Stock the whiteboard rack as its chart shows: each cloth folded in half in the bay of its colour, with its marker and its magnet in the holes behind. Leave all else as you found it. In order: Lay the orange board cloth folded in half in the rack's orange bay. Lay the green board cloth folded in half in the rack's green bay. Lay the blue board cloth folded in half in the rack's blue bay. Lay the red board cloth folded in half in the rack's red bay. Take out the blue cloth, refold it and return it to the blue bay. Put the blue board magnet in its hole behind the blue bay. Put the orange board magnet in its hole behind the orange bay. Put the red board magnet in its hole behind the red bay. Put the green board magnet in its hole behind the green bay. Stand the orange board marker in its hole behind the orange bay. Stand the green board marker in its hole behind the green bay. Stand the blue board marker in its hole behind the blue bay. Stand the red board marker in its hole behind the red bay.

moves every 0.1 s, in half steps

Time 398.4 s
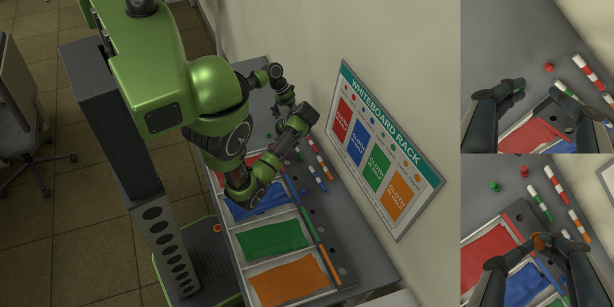C552 R547774474516596522597489480003t500489645i512511646m488507646e499731391 L546785523500600501582500443036t500527645i512474647m488474647e457730486

hold
hold
hold
hold
hold
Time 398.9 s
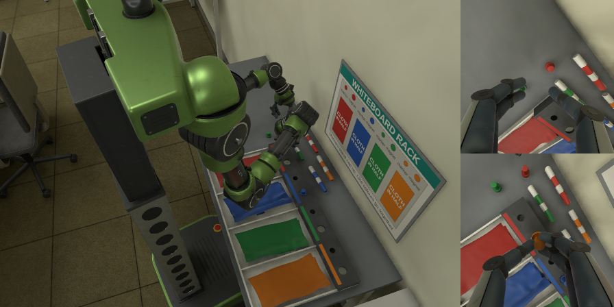C552 R546774473516596522597488479003t500489645i512511646m488507646e500731392 L545785523501600501582500443036t500527645i512474647m488474647e458730486

hold
hold
hold
R498498494500500497500
R500498490498498494500
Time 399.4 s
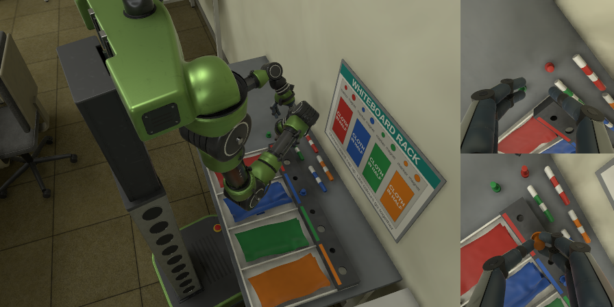C552 R546774473517596522597488479003t500489645i512511646m488507646e500731391 L546785523501600501582500443036t500527645i512474647m488474647e458730486

R504500482496496488500
R504500475494492482500
R505500462492490476500
R506500451490488470500 L499498498
R509500441488486467500
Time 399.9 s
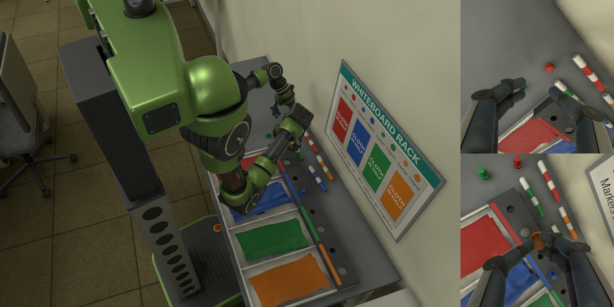C552 R548774466530593519595472487002t500489645i512511646m488507646e496732387 L546785523501600501582500443036t500527645i512474647m488474647e458730486

R512502432486482463500
R515504425486480463500
R517504418486476463500
R519504414485474466500
R520504411486472471500
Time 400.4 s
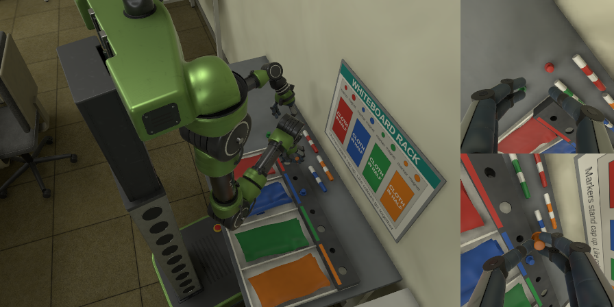C552 R553775450550585517586449505002t500489645i512511646m488507646e488734376 L546785523501600501582500443036t500527645i512474647m488474647e458730486

R521504410485472476500
R522506407486470481500
R524506404485468486500
R526506400485466489500
R528504396485464493500
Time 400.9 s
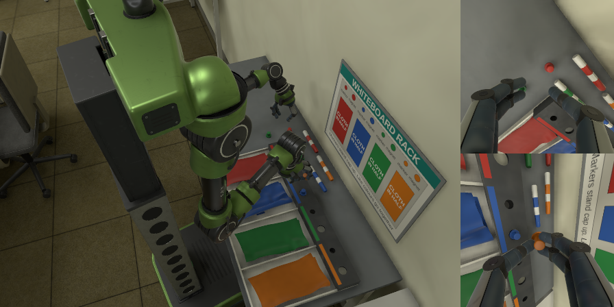C552 R558776431555581521575441529002t500489645i512511646m488507646e478733367 L546785523501600501582500443036t500527645i512474647m488474647e458730486

R531504393485462496500
R533504389484460499500
R534504386483458500500
R534506386484458502500
R534508386482458503500t500507497
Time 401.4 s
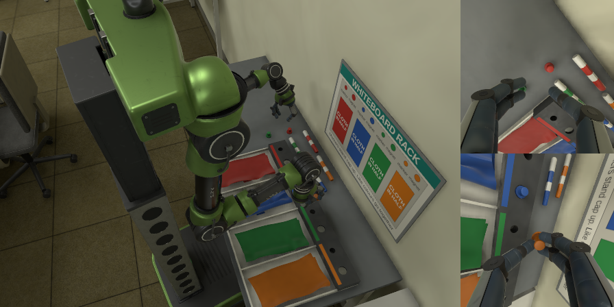C552 R565777408548583529562445556002t500489645i512511646m488507646e471732367 L546785523501600501582500443036t500527645i512474647m488474647e458730486

R535510388482460503500
R534510391481460504500
R533508396482462506500
R531508400480464507500
R531510406479464508500
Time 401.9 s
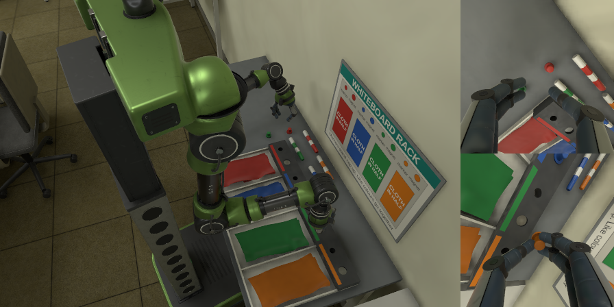C552 R572779389537588530547454576002t500489645i512511646m488507646e474733372 L546785523501600501582500443036t500527645i512474647m488474647e458730486

R531510410478464511500
R530512412475466513500
R529512414473466514500
R528512420473468517500
R525514425473468517500
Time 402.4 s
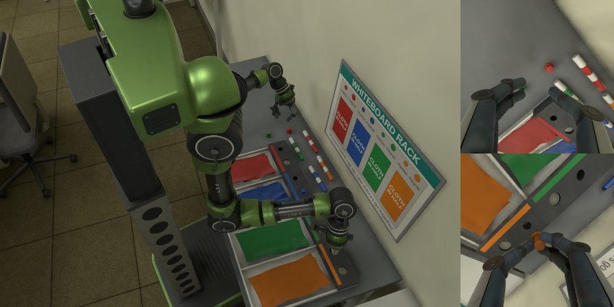C552 R578782369519596521527474593002t500489645i512511646m488507646e484734374 L546785523501600501582500443036t500527645i512474647m488474647e458730486

R522512432473470517500
R520512439473472517500
R519510444475476516500
R515510452478480514500
R513508461481482511500
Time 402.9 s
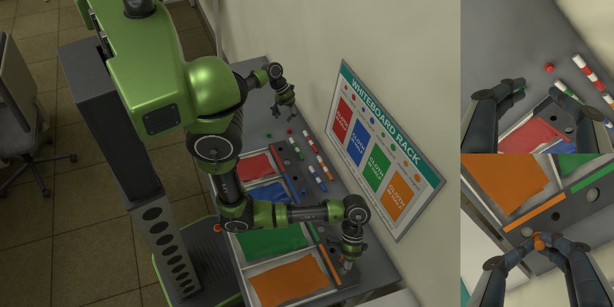C552 R582785357506600508512492599002t500489645i512511646m488507646e494733374 L546785523501600501582500443036t500527645i512474647m488474647e458730486

R510506470485486511500
R506506478489490508500
R504504485492492506500
R501502492494496502500
hold
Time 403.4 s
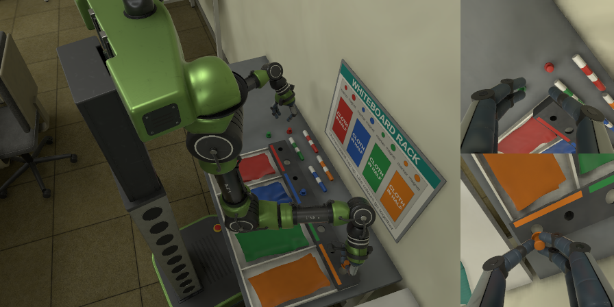C552 R583786352500600500504500600002t500489645i512511646m488507646e498733374 L546785523501600501582500443036t500527645i512474647m488474647e458730486

hold
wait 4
R496498501
hold
hold
hold
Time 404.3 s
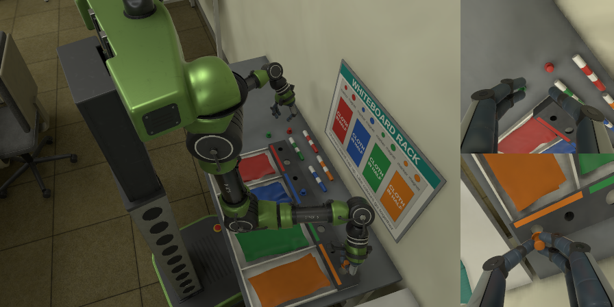C552 R583786352500600499504501600002t500489645i512511646m488507646e497733374 L546785523501600501582500443036t500527645i512474647m488474647e458730486

R499508498
R499516498
R499526498
R499530496
R498530497
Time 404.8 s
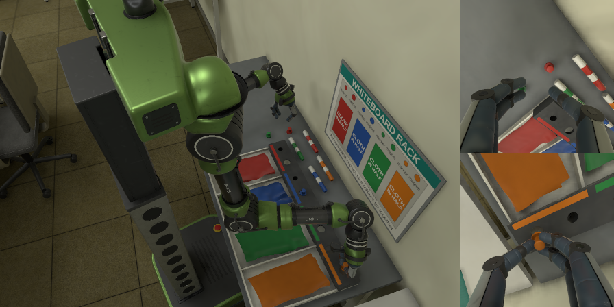C552 R583791352500600499505501600002t500489645i512511646m488507646e497733374 L546785523501600501582500443036t500527645i512474647m488474647e458730486

R499528498
R498522501
R498516501
R497508500
hold
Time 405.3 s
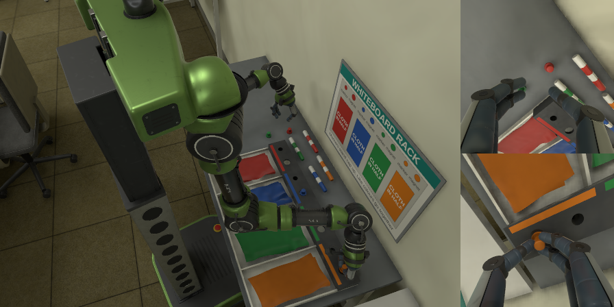C552 R583795352500600499504501600002t500489645i512511646m488507646e497733374 L546785523501600501582500443036t500527645i512474647m488474647e458730486

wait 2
R499500498
R498504497
R498508497
R497510500
R497508500
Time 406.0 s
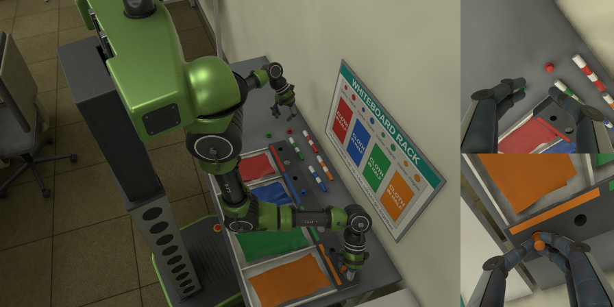C552 R583796352500600499504501600002t500489645i512511646m488507646e497733374 L546785523501600501582500443036t500527645i512474647m488474647e458730486

R498506501
hold
hold
hold
Rt500505498i500493497m500497499
Rt500502499i500498499m500499499
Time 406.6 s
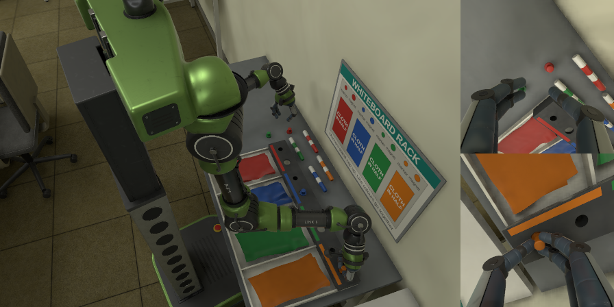C552 R583797352500600499504501600002t500489645i512511646m488507646e497733374 L546785523501600501582500443036t500527645i512474647m488474647e458730486

Rt500499500i500501500m500501500
Rt500498500i500502500m500502500
Rt500497500i500503500m500504500
Rt500496500i500504500m500505500
Rt500490500i500511500m500516500
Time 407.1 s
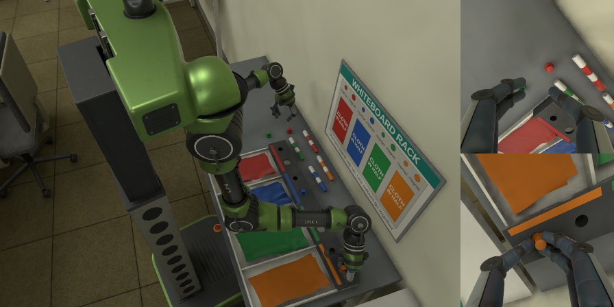C552 R583797352500600499504501600008t500487645i512515646m488508646e497733374 L546785523501600501582500443036t500527645i512474647m488474647e458730486

Ri500512500m500518501
Rt500493501i500506501m500511501
Ri500501501m500503501
Ri500498500m500499500
hold
hold
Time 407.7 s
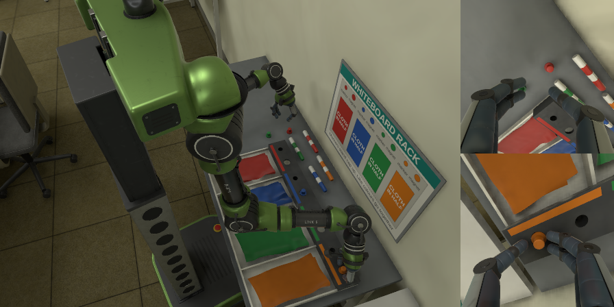C552 R583797352500600499504501600029t500476646i512523647m488523647e497733374 L546785523501600501582500443036t500527645i512474647m488474647e458730486

R497492500500498500500 L503504500500502500500
R497484500 L509512499500506500500
R499474498500494500500 L520522497500510500500
R499468498500490500500 L528530497500514500500
R500466497500486500500 L533536498500514500500
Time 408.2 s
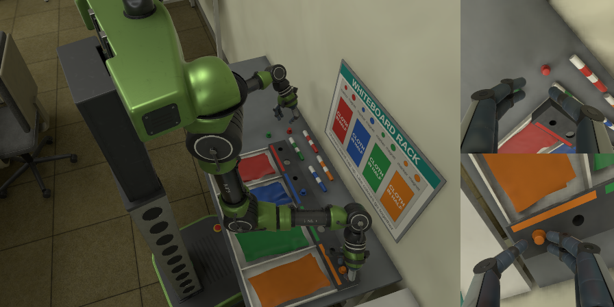C552 R583793352500600499500501600029t500476646i512523647m488523646e497733374 L549789522500600501579501438036t500527645i512474647m488474647e461728488

R500464497500484500500 L532540496500514500500
R500466497500482500500 L526540496499512498500
R502468499500480500500 L518538497
R505472496500478500500 L509536499
R508474494500474500500 L504532499502502499500
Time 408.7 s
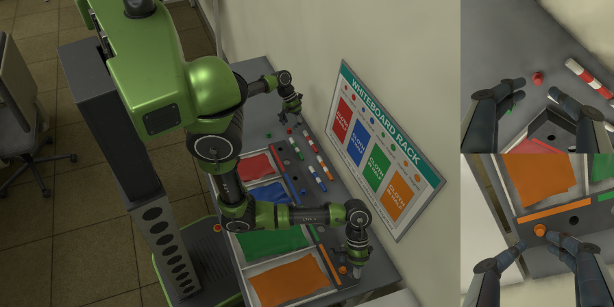C552 R584787351500600499486501599029t500476646i512523647m488523646e495733374 L554797522501600501575500434036t500527645i512474647m488474647e467726491

R511476492500470500500 L503532500
R513478491500468500500 L500530500
R516480488500466500500 L500528500
R519482489500464500500 L500522500
R522484489500462497500 L500518500
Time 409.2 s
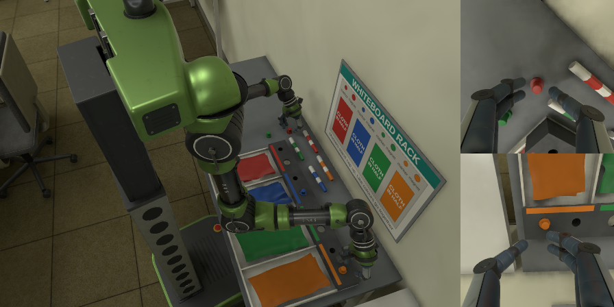C552 R588783349500600499463500593029t500476646i512523647m488523646e495733373 L555804522501600501574500433036t500527645i512474647m488474647e469725491

R520486490500462497500 L500514500
R516490491499468498500
R511494492500476500500 L499506498
hold
hold
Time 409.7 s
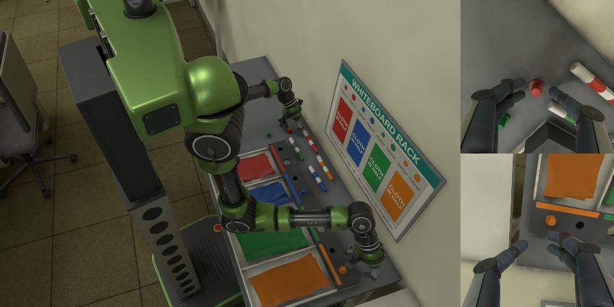C552 R591781348500600500447500585029t500476646i512523647m488523646e496733373 L555805522501600501574500433036t500527645i512474647m488474647e470724492

hold
hold
R498498501 Lt500496500i500504500m500505500
Li500505500
Lt500496500i500505500m500505500
Lt500496500i500505500m500506500
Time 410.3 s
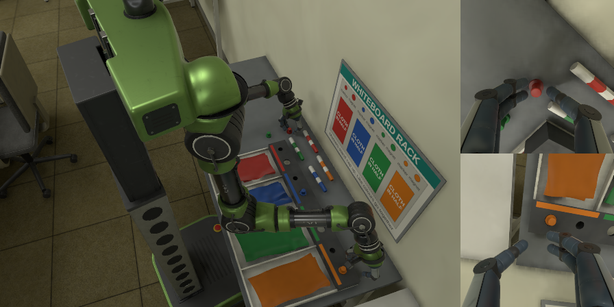C552 R591781348500600500446500584029t500476646i512523647m488523646e496733373 L555806522501600501574500433027t500523645i512479647m488479647e470724492

Lt500496500i500505500m500505500
Lt500496500i500505500m500506500
Lt500496500i500505500m500506500
Lt500496500i500505500m500506500
Lt500496500i500505500m500506500
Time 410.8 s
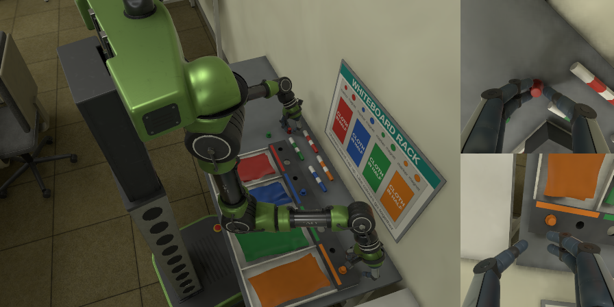C552 R591781348500600500446500584029t500476646i512523647m488523646e496733373 L555806522501600501574500433013t500517645i512486647m488487647e470724492

Lt500496500i500505500m500506500
Lt500496500i500505500m500506500
Lt500498500i500505500m500503499
Lt500501500i500505500m500501499
Lt500497499i500502499m500504498
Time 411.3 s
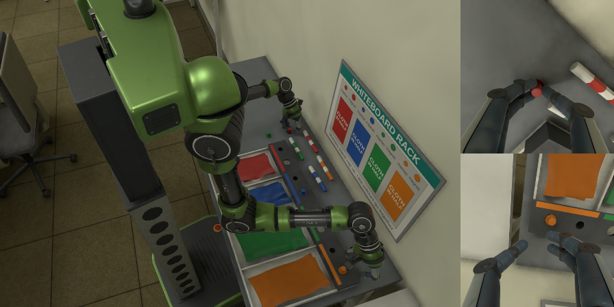C552 R591781348500600500446500584029t500476646i512523647m488523646e496733373 L555805522501600501574500433007t500515646i512491647m488491647e470724492

Lt500493497i500503498m500507498
Lt500491497i500503498
Lm500506498
Lt500494498i500504498
hold
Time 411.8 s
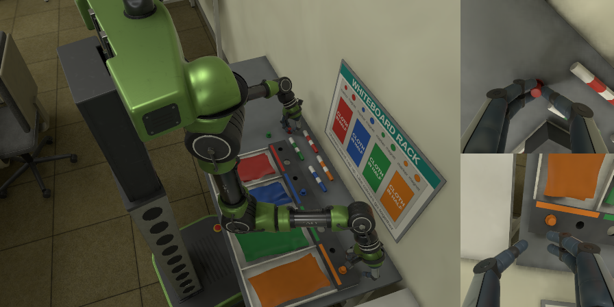C552 R591781348500600500446500584029t500476646i512523647m488523646e496733373 L555806522501600501574500433005t500513645i512491646m488492647e470724492

L498494501
L500486500
L499472498
L496458495
L494448492
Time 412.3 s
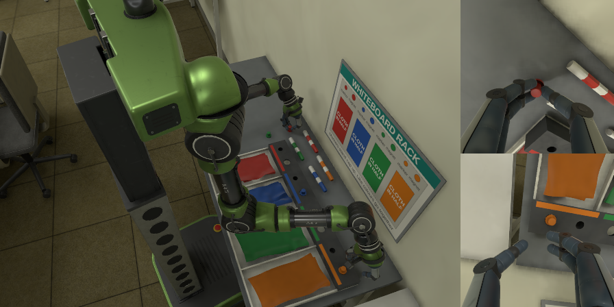C552 R591781348500600500446500584029t500476646i512523647m488523646e496733373 L555801522501600501574500433005t500513645i512491646m488492647e469725491

L493442488
L490442470
L488442442500502500500
L482446411
L476454386498504501500
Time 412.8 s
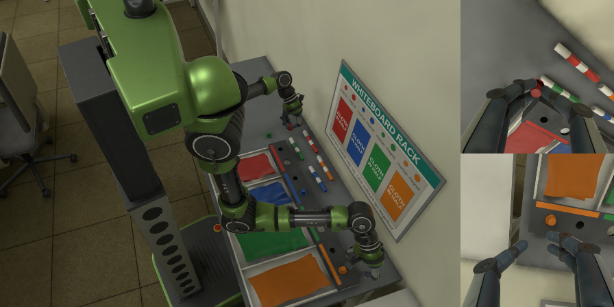C552 R591781348500600500446500584029t500476646i512523647m488523646e496733373 L553789511501600501574500433005t500513645i512491646m488492647e463728486

L475466380t500493498i500505498m500508497
L478480388t500492497i500506498m500509496
L479490396500502500500i500506497
L481498405500504500500
L483502409
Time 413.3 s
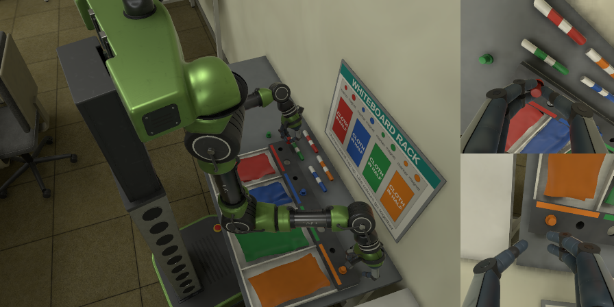C552 R591781348500600500446500584029t500476646i512523647m488523646e496733373 L549786488501600502572501431004t500513645i512491646m488492647e454732477

L486504413i500506498
L487506421497502500500
L488508429497504500500
L489508444
L491508460
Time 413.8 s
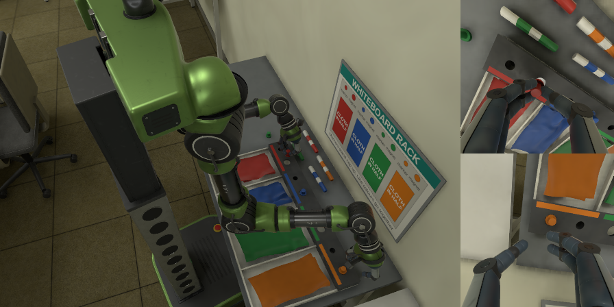C552 R591781348500600500446500584029t500476646i512523647m488523646e496733373 L547788473500600501571500429004t500513645i512491646m488492647e449732474

L495504476
L496502488
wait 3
L498498501
hold
hold
L500500503
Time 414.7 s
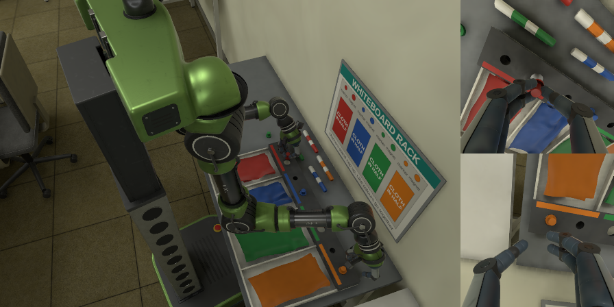C552 R591781348500600500446500584029t500476646i512523647m488523646e496733373 L547788471501600501571500429004t500513645i512491646m488492647e448733473

hold
hold
hold
L494508499
L492518499
L492526499
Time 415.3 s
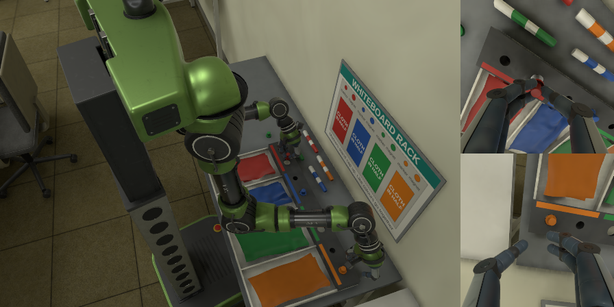C552 R591781348500600500446500584029t500476646i512523647m488523646e496733373 L547789471501600501571500429004t500513645i512491646m488492647e448733473

L494530499
L496526498
L496520498
hold
hold
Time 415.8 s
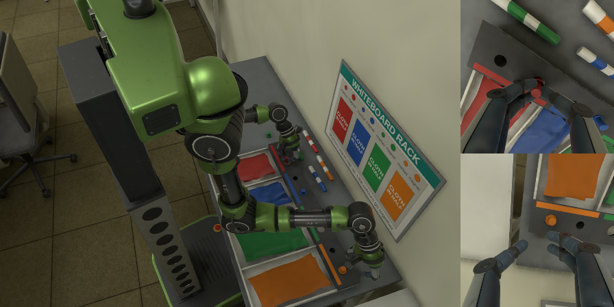C552 R591781348500600500446500584029t500476646i512523647m488523646e496733373 L546795471500600501571500429004t500513645i512491646m488492647e448733473

hold
L498500501
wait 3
L500502500
L500504500
L500508500
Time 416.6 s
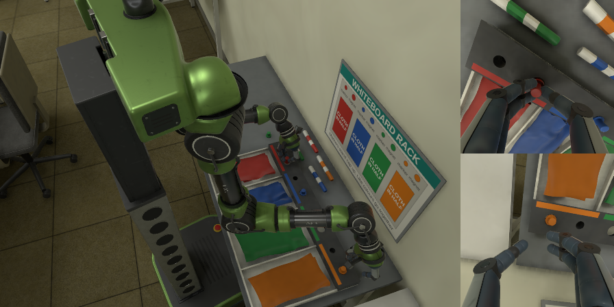C552 R591781348500600500446500584029t500476646i512523647m488523646e496733373 L546795471501600501571500429004t500513645i512491646m488492647e448733473

L500508500
L497506500
hold
L497500500
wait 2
Lt500496499i500503499m500504499
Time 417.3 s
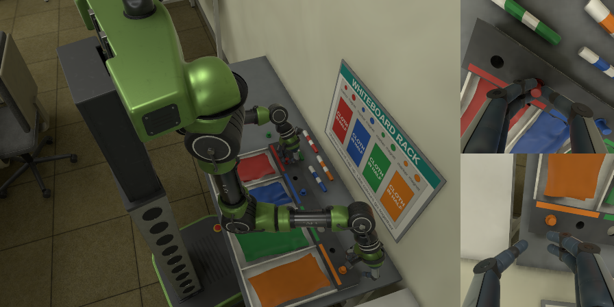C552 R591781348500600500446500584029t500476646i512523647m488523646e496733373 L546797471501600501571500429004t500513645i512491646m488492647e448733473

Lt500501500i500501500m500501500
Lt500502500i500498500m500499500
Lt500503500i500497500m500497500
Lt500503500i500496500m500496500
Lt500507500i500490500m500488499
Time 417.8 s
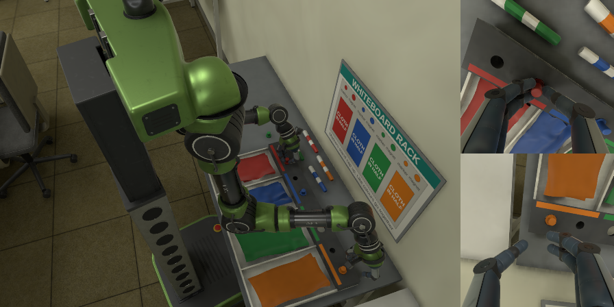C552 R591781348500600500446500584029t500476646i512523647m488523646e496733373 L546797471501600501571500429009t500516645i512489646m488490647e448733473

Lt500512500i500486500m500484499
Lt500509500
Lm500492500
hold
hold
hold
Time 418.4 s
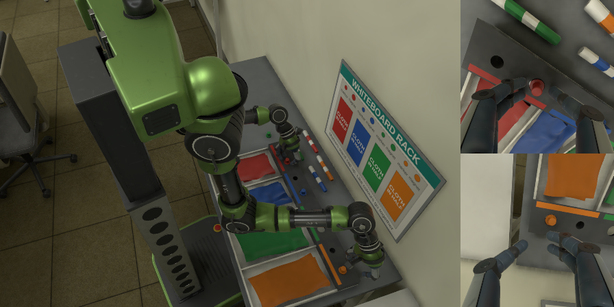C552 R591781348500600500446500584029t500476646i512523647m488523646e496733373 L546797471501600501571500429036t500527645i512475647m488474646e448733473

L498490501
L498480501
L497468502
L495462506
L490464517
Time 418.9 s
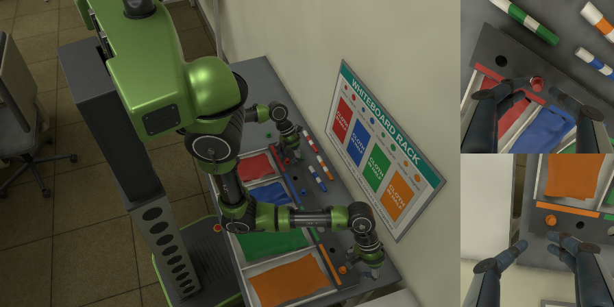C552 R591781348500600500446500584029t500476646i512523647m488523646e496733373 L546792471501600501571500429036t500527645i512475647m488474646e448733473

L485472533500496500500
L476480562500492500500
L465486592500488500500
L460490611500486500500
L456494616500484500500
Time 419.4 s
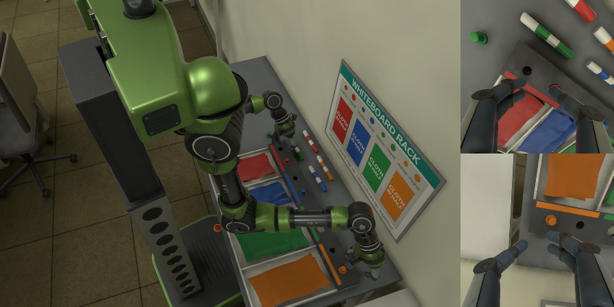C552 R591781348500600500446500584029t500476646i512523647m488523646e496733373 L541788485501600500575499434036t500527645i512475647m488474646e444733474

L458502612501484502500
L459510604503484500500
L463516599503486500500
L465522595503486500500
L471526583500488500500
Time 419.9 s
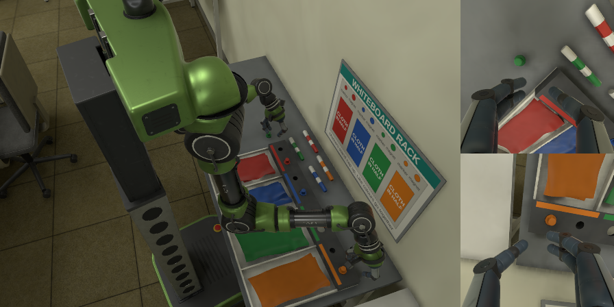C552 R591781348500600500446500584029t500476646i512523647m488523646e496733373 L533790506501600501582500442036t500527645i512475647m488474646e442733476

L478528568500490500500
L484528549
L488526531
L492522516
L496516508
